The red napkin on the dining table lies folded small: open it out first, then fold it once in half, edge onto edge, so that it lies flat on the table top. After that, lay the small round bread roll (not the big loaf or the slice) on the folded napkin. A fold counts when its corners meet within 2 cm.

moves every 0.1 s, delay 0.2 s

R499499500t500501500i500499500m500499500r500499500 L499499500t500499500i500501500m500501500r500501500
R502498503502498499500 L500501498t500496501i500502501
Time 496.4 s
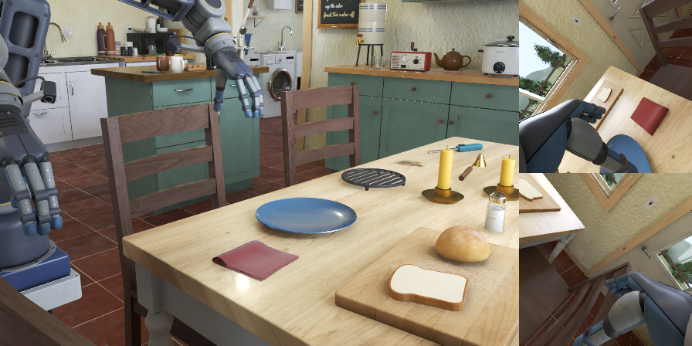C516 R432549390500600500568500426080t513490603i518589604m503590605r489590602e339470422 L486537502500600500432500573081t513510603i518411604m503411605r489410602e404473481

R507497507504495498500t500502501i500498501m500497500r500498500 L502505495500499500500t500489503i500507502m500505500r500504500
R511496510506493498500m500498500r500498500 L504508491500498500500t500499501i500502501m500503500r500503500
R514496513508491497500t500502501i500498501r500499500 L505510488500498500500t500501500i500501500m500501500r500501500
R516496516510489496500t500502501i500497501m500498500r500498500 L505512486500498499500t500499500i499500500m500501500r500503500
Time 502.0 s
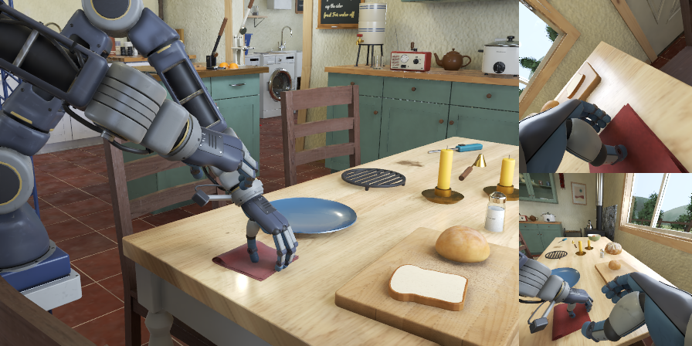C516 R483550435496571570600500506052t513507604i517572605m504572605r490573602e385488403 L502601464501600500419501559041t512488605i517434605m504433605r490433602e435489488

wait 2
Lt500499500i500501500m500501500r500501500
Lt500496500i500502500r500506500
Lt501487498i500507499m500503499
Lt501494499i500503500m500501500
Lt501487497i500507499m500505499r500503500
Lt500499500i500501500m500501500
Lt501489498i500506499m500504500r500503500
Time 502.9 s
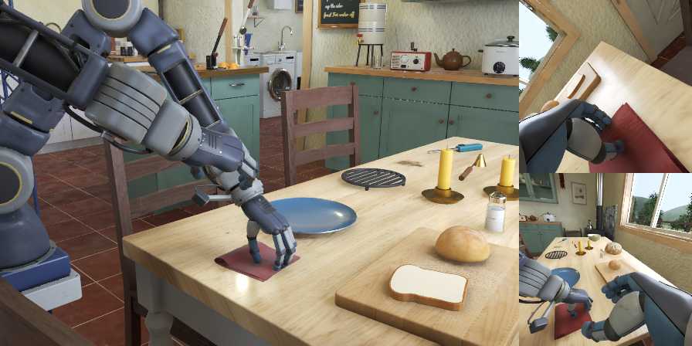C516 R483550435496571570600500506052t513507604i517572605m504572605r490573602e385488403 L502601464501600500419501559030t513480604i517439605m504435605r490439602e435489488

Lt501482495i500511498m500506499
Lt501486496i500508498m500505499r500502500
Lt501489496i500508498m500505499r500504500
Lt500499500i500503500r500505500
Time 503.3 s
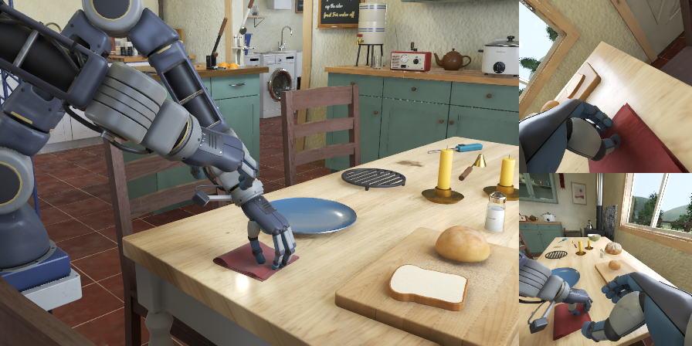C516 R483550435496571570600500506052t513507604i517572605m504572605r490573602e384488403 L502601464501600499419501559013t514468601i517446604m504440604r490442602e435489488

Lt500499501m500503500
Lt500500501i500502500m500502500r500503500
Lt500495499i500505499m500504500r500503500
Lt498512504i500495502m500500502r500501500
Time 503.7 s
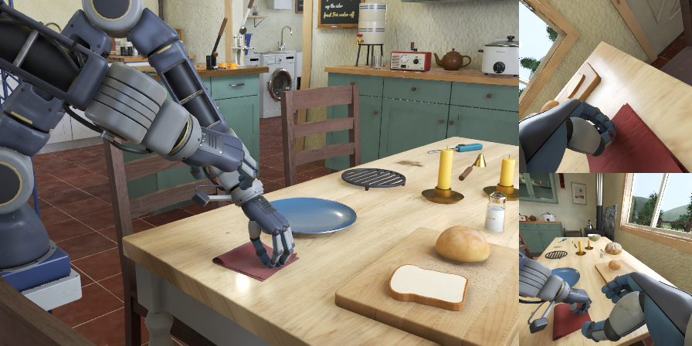C516 R483550435496571570600500506052t513507604i517572605m504572605r490573602e384488403 L502601464501600499419501559000t514461600i517451603m504445603r490446602e435489488

Lt499504502i500499501m500499501r500502500
Lt499509504i500499502m500503501
Lt500498500i500501500m500501500r500502500
Lt502486494i500507497m500505498r500503500
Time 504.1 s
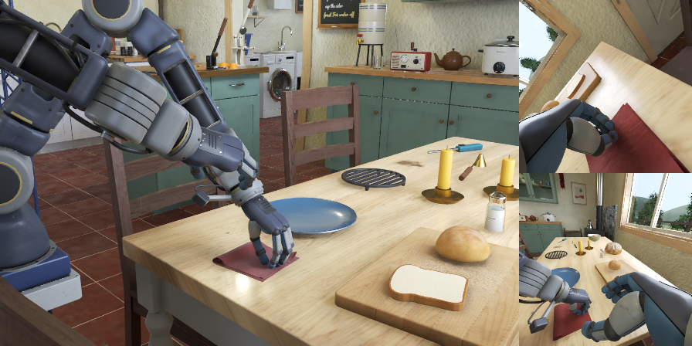C516 R483550435496571570600500506052t513507604i517572605m504572605r490573602e384488403 L502601464501600499419501559006t513467602i517450604m504446605r490449602e435489488

Lt500500501i500502501m500505500
Lm500503501
Lt499507503i500499501m500500501r500502500
Lt501490497i500505498m500503499r500505500
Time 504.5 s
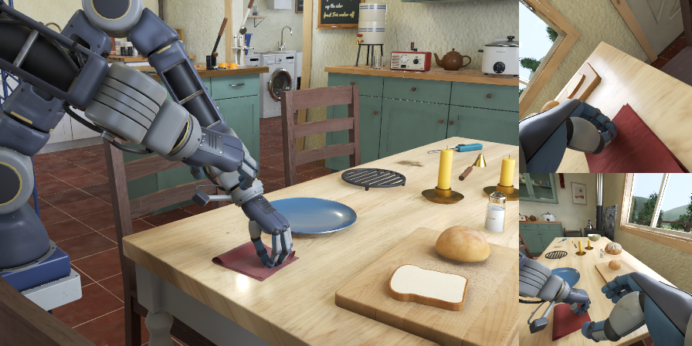C516 R483550435496571570600500506052t513507604i517572605m504572605r490573602e385488403 L502601464501600499419501559000t513462602i517453604m504451604r490452602e435489488

Lt503479491i499511495m500506497
Lt504472485i499515493m500509496
Li499515493r500502500
Li499516492
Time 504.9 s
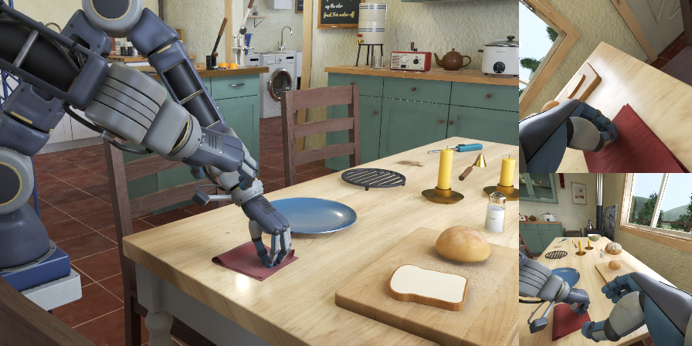C516 R483550435496571570600500506052t513507604i517572605m504572605r490573602e385488403 L502601464501600499419501559000t512461603i517455604m504454604r490456602e435489488

Lt501505504i499502501m500502502r500505500
Li499501501
Lt501502503i499503500m500504501
Li499505499m500506500
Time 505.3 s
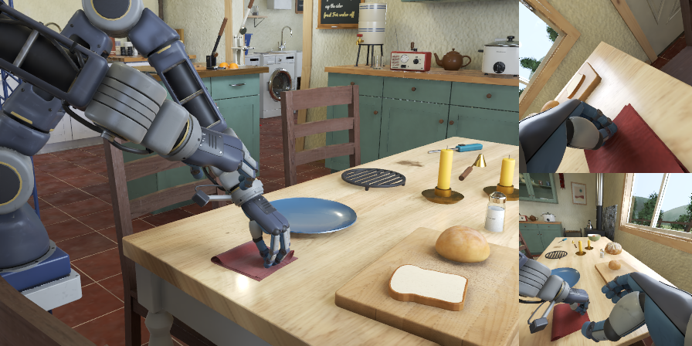C516 R483550435496571570600500506052t513507604i517572605m504572605r490573602e385488403 L502601464501600499419501559000t511458602i519457605m503455604r490459603e435489488

L499499500t502495499m501503499
Lt503483493i498512495m501507497
Lt506471485i498518491m501510494
Lt507467481i498521489m501512493
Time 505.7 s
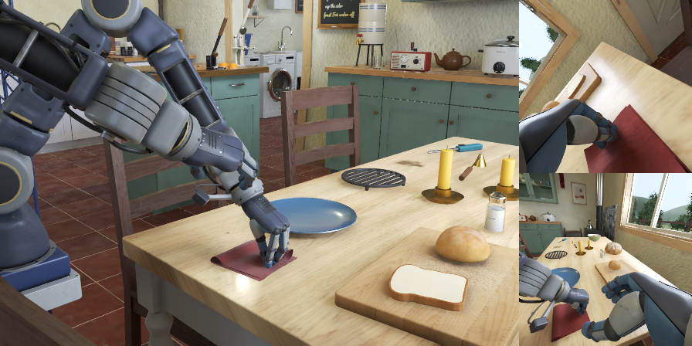C516 R483550435496571570600500506052t513507604i517572605m504572605r490573602e385488403 L502601464501600499419501559000t511461605i518457606m503458606r490462602e435489488

Lt507469482
hold
hold
hold
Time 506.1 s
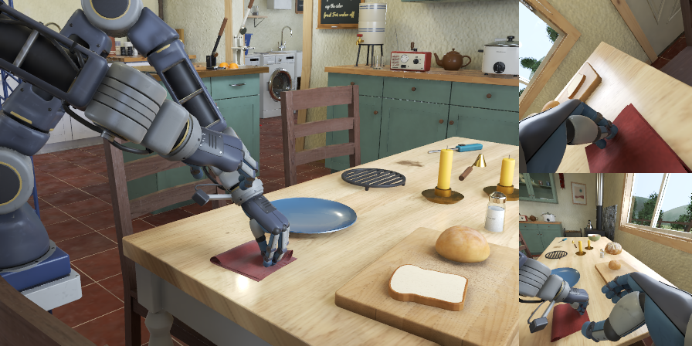C516 R483550435496571570600500506052t513507604i517572605m504572605r490573602e385488403 L502601464501600499419501559000t511457604i518460605m505458606r490462602e435489488

hold
hold
hold
hold
hold
hold
hold
hold
hold
hold
hold
Li497518490
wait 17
L499496501
L499492501
L499488500
L499487500
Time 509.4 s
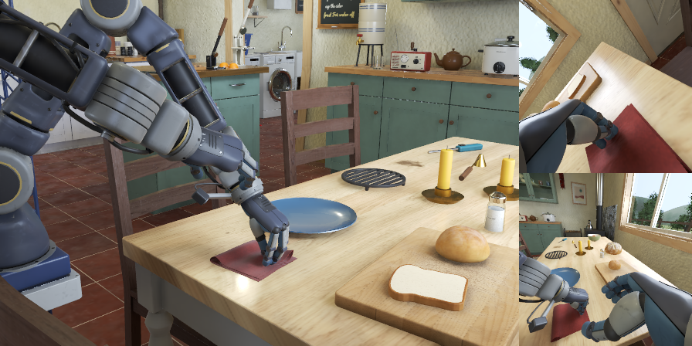C516 R483550435496571570600500506052t513507604i517572605m504572605r490573602e384488403 L502600464501600499419501559000t511457603i518460605m504458606r490462602e434488487

L499491500
L499496500t501504501i499498501m499501499r500496500
Lt500506501i500498501m499500500
Lt500506500i501498501m499500500
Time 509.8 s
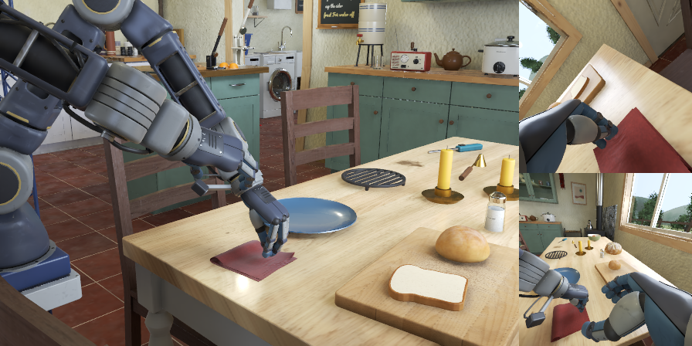C516 R483550435496571570600500506052t513507604i517572605m504572605r490573602e385488403 L502596464501600499419501559000t511457604i518460605m504458606r490462602e432486485

Li501500500
Lt500503500
Lt500501500
Lt501500500i501500500
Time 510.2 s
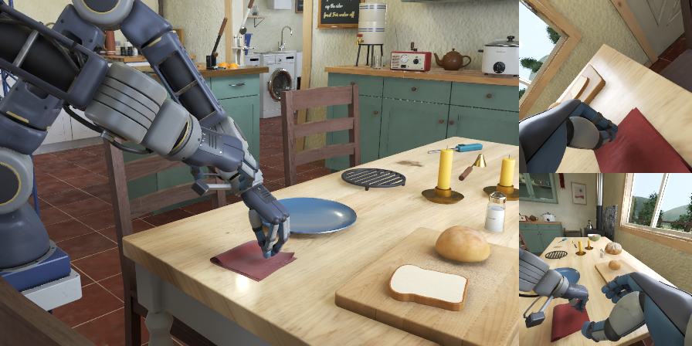C516 R483550435496571570600500506052t513507604i517572605m504572605r490573602e385488403 L502596464501600499419501559000t511462603i519458605m503457606r490458602e431486485

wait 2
Lt500502500i500498501m499499500r500498500
Lt500512501i500489503m499490501r499493500
Lt500524502i502479503m499483501r500483501
Lt500525500i501479501m500481500r500480501
Lt501517500i500483499m501488499r501486500
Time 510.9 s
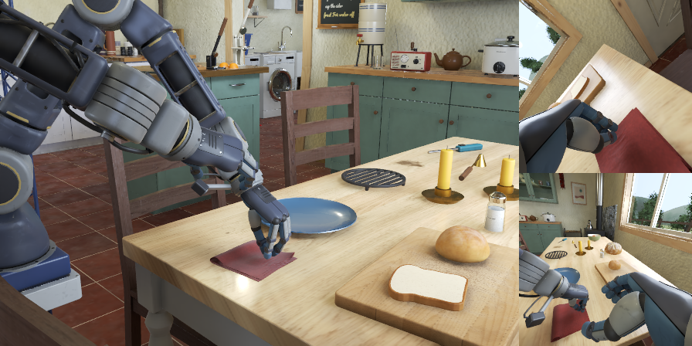C516 R483550435496571570600500506052t513507604i517572605m504572605r490573602e384488403 L502596464501600499419501559003t511468604i520452607m502451607r489454602e431486485

Li498491498m501491499r500492499
Li498495498r500494499
Lm501497499
Li499499499
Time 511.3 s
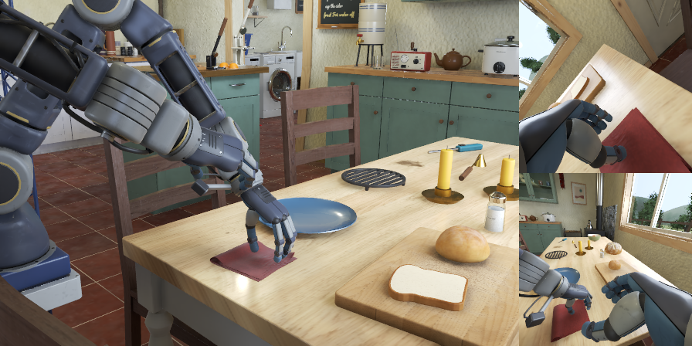C516 R483550435496571570600500506052t513507604i517572605m504572605r490573602e384488403 L502596464501600499419501559042t512488604i520434607m502435606r490436602e431486485

Lt501499500i499500499
L499500500
L499501500
L499503499
L499504499
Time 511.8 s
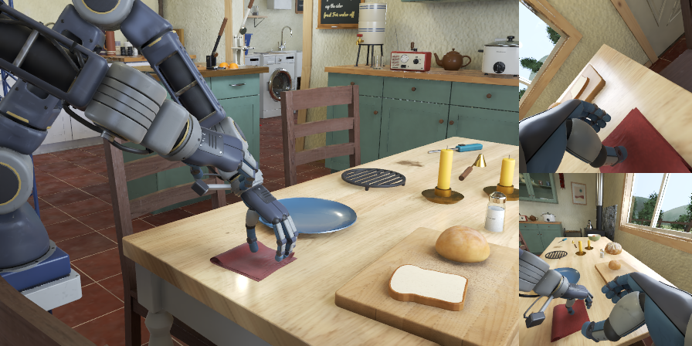C516 R483550435496571570600500506052t513507604i517572605m504572605r490573602e384488403 L502596464501600499419501559043t512489604i518433605m503433605r490432602e432486485

L499504499
L499503500
L499503500
L499503500
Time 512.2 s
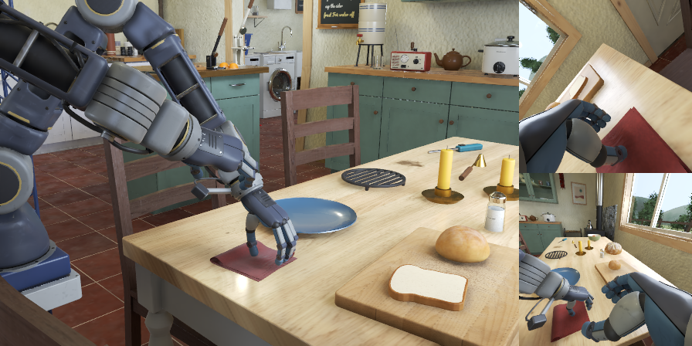C516 R483550435496571570600500506052t513507604i517572605m504572605r490573602e384488403 L502598464501600499419501559043t512488604i518433605m503433605r490432602e433487486

L499503500
L499502500
L499502500
L499502500
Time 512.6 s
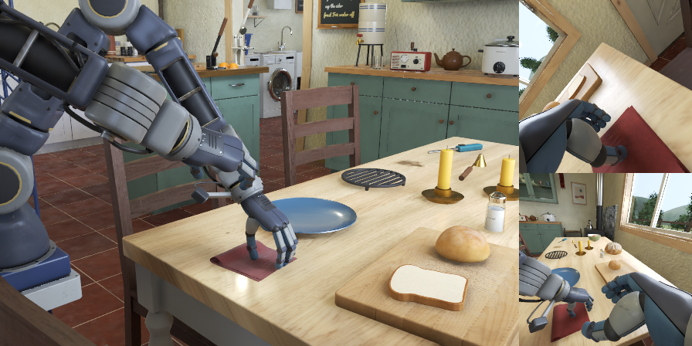C516 R483550435496571570600500506052t513507604i517572605m504572605r490573602e384488403 L502600464501600499419501559043t512488604i518433605m503433605r490432602e434488487

L499502500
L500502500
L500503500
L499504500
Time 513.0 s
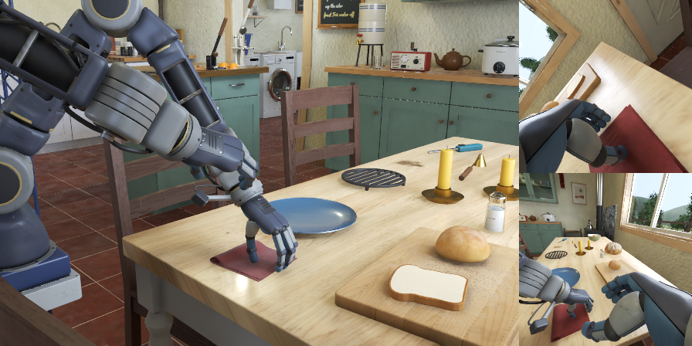C516 R483550435496571570600500506052t513507604i517572605m504572605r490573602e384488403 L502601464501600499419501559043t512488604i518433605m503433605r490432602e435489488

L499499500
hold
L500499501t501500501
Lt501499501
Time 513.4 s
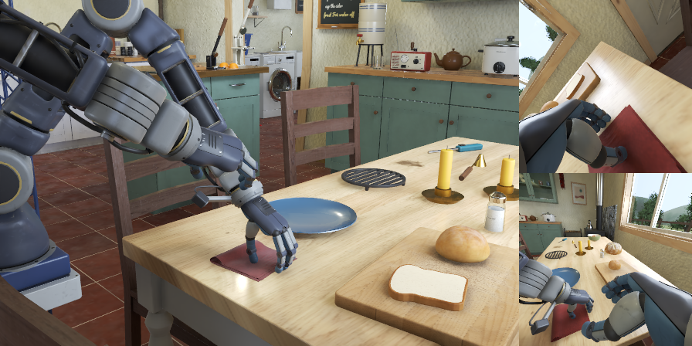C516 R483551435496571570600500506052t513507604i517572605m504572605r490573602e385488403 L502601463501600500419500559043t512489604i518433605m503433605r490432602e435489487

hold
hold
Lt500497500i500501500m500501500r500506500
Lt501489499i500506500m500503500
Lt500495499i500502500m500501500
